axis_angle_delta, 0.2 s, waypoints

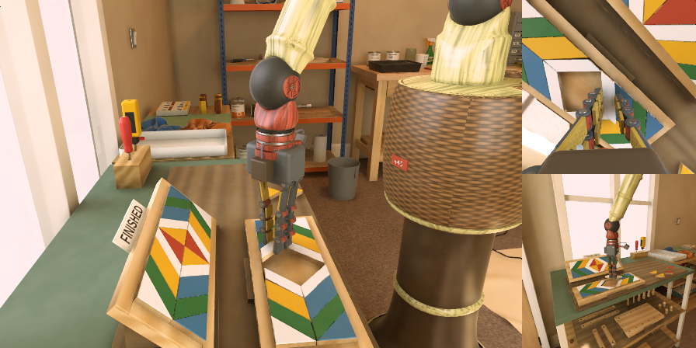R 606 175 74, 0 -1 -100, 52 -86 1, 20. Base. Camera 837 759 445, -31 -88 -37, -94 34 -1

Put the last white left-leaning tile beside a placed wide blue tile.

position: 0.0 0.1 -0.1; rotation: 0.53 -0.85 0.07 0.3; gripper: 1.2
base: 0.0 0.1 0.0
